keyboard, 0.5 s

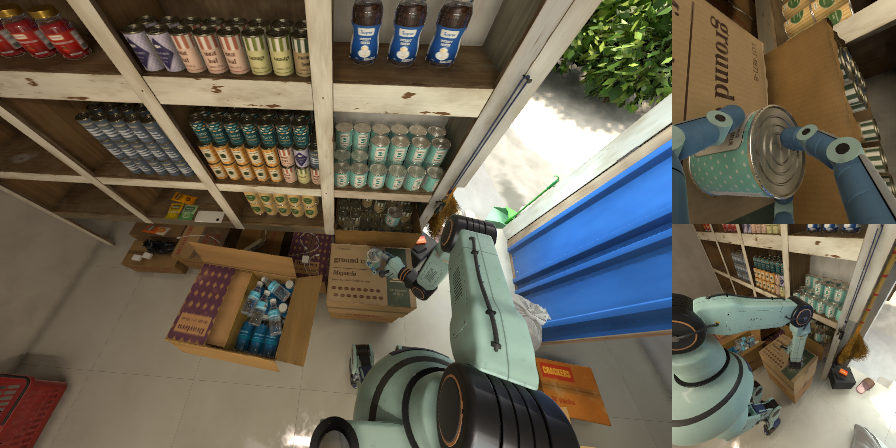R 176 940 413, -62 37 69, 52 -46 72, 51, tips 0 -44 146, 4 3 145, -45 26 146. Base. Camera 1079, 0 85 53, 100 0 0

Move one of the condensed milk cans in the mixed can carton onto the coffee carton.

> f3 s1 z5 thumb 1 -32 9 index 17 10 9 middle -35 28 12
